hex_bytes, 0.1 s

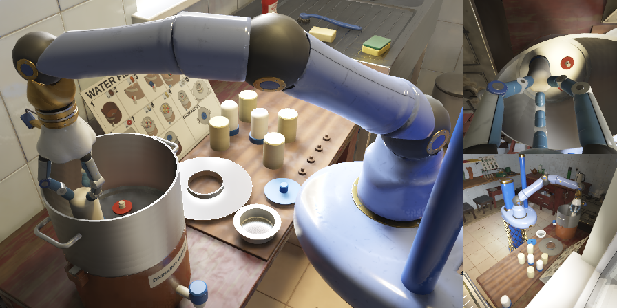R -271 532 579, 0 100 0, 89 0 46, 27, tips 0 -21 146, 18 13 147, -19 11 147. Base. Camera 805, -1 62 79, 100 1 0

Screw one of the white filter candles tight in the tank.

7FF8057EC7FA8007E4EC2800800800800800800800800800800800800
